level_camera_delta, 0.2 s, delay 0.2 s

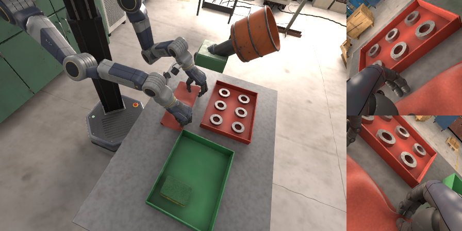R 81 647 428, 0 100 0, 98 0 -17, 0, tips 16 41 122, 23 56 124, 6 56 124, -10 41 59, -21 41 54. L 156 646 604, 1 100 0, -93 1 37, 37, tips 15 -23 124, 24 -74 126, 6 -74 125, -10 -40 65, -22 -40 58. Camera 1511, 6 82 57, 100 -7 0

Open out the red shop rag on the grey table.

R500502500500500500500t502514495i499493498m500492497r500501498l500501497 L500502500500500500514t501512500i500498500m500498500r500500501l501501502
